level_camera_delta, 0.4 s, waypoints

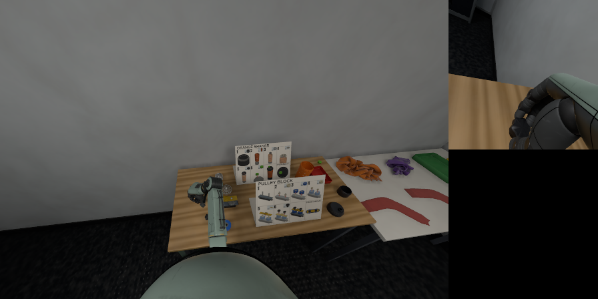R -166 869 461, 1 100 -1, -88 1 47, 28, tips 19 31 149, 31 78 150, 7 78 149, -13 51 67. Base. Head -5 43. Camera 976, 0 69 73, 100 0 0

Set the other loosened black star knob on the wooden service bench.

R494563500501499500485t503527492i498485495m500489495r500499501 B500500500
